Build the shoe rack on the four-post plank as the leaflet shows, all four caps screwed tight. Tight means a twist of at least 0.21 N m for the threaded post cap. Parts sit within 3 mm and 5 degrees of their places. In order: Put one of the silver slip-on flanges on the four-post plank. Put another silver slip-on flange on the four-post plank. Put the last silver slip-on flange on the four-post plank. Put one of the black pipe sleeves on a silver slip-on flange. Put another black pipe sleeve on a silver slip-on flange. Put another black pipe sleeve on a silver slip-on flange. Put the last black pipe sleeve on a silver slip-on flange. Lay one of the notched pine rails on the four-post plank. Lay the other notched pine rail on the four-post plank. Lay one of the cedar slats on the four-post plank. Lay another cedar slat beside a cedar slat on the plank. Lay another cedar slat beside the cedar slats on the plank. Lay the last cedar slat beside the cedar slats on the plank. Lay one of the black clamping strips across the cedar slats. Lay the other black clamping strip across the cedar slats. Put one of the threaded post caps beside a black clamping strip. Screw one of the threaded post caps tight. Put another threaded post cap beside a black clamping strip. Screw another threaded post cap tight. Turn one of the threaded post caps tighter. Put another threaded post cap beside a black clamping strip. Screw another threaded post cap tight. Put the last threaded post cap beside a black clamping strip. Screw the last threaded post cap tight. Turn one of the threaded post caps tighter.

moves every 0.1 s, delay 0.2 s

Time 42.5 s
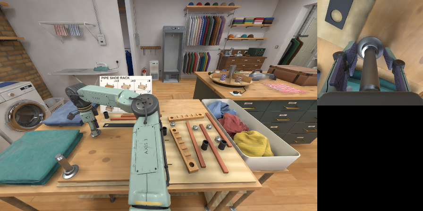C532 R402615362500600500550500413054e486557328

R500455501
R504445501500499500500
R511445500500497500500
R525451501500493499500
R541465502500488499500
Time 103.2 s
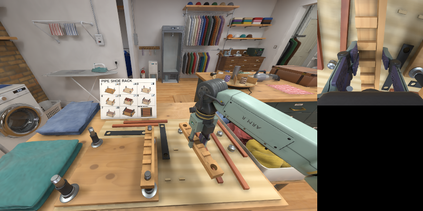C532 R538597325500600500403500475044e576556246

R498490500
R494479499
R479470498500501500500
R463470497499502500500e491481518
R452478496499502500500e493491528
R445487495500502500500e494497534
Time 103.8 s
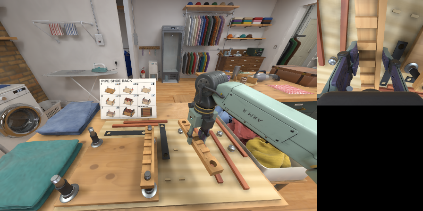C532 R534589325500600501403500476044e575552247

R441495495500503500500e491497539
R438499497500503501500e487498546
R437500497500503501500e484500550
R439500496500503501500e479499551
R440500495500503501500e474497549
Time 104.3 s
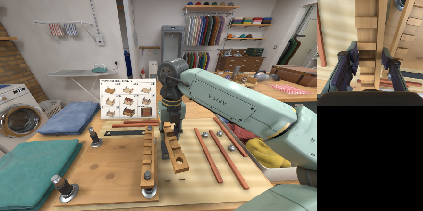C532 R504583323501600500402501481044e569548267

R441501495500503501500e469496548
R442501496500503501500e465489541
R440501496500503501500e459489541
R441501496500503501500e456494541
R441501497500503501500e452503544
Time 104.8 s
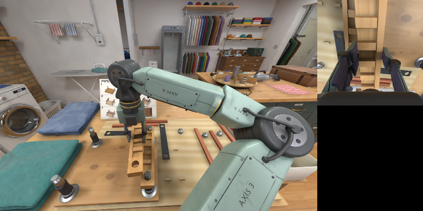C532 R471583320501600500401501486044e554544292

R441501497500503501500e448501538
R440501496500502501500e445504535
R440500496501502501500e443500528
R440500496501503501500e442502523
R448501497500503501500e448507519
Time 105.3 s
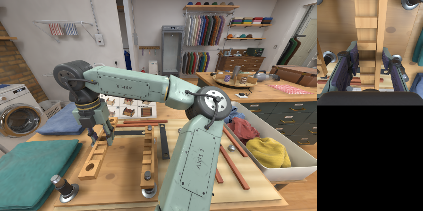C532 R440583318501600499400501491044e527543313

R458503498500502501500e458506513
R474507499
R487509500501501501500
R495506501
hold
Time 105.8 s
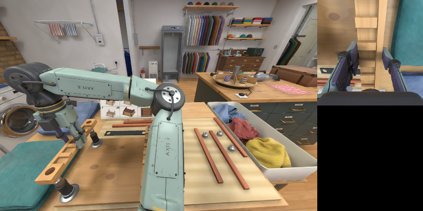C532 R415585316501600500400501495044e502545322

hold
hold
R501502500
R502504500
R501505500
R500504500
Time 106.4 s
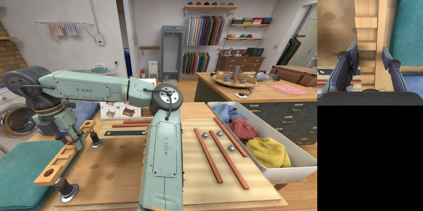C532 R414587316500600500400500496044e502545322

R500504499
R501504499
R501506499
R500509500
R500514500
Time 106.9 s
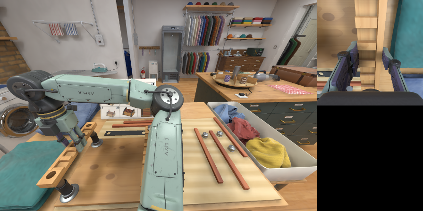C532 R414589316500600500400500496044e502546323

R500518500
R500516500
R501512500
R500507500
R500504500
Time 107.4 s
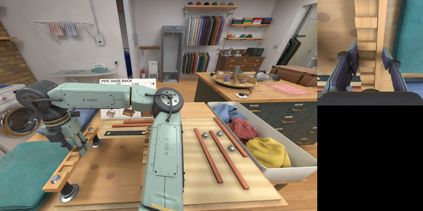C532 R414597316500600500400500496044e503549324

hold
hold
R500500500500500500515
hold
hold
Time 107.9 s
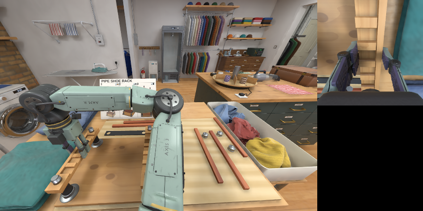C532 R414599316500600500400500496044e503550324

hold
R500498500
R500490500
R501478500
R505464500
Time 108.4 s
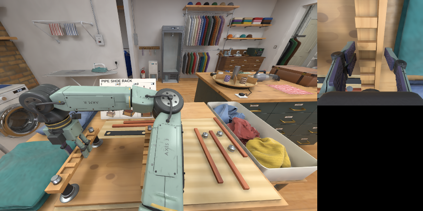C532 R414599316500600500400500496059e503550324

R513455501e506485491
R529460504e521491491
R545473507
R555489509
R558502509
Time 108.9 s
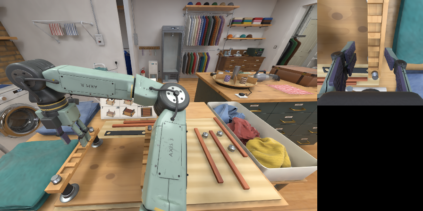C532 R421580317500600501400500496059e508544321

R558509509
R559511509e553516479
R559511509e552511471
R560510509e551505463
R558510508e546504460
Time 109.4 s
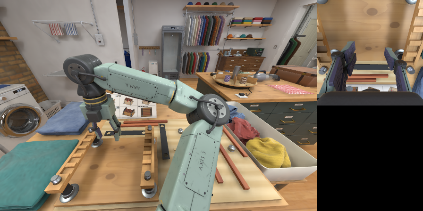C532 R451580321499600501400499496059e536550312

R558510507e543500453
R558509507e537500452
R558508507e532501452
R558509507e527503454
R558509507e522502455
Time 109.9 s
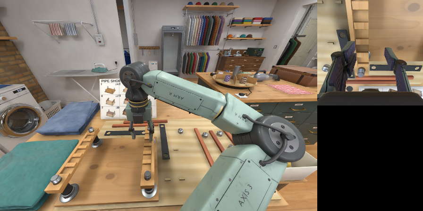C532 R483586326499600500400499496059e561553289

R557508508e517502459
R559507509e513500461
R558507509e510504468
R559509509e506498469
R558510508e505500473
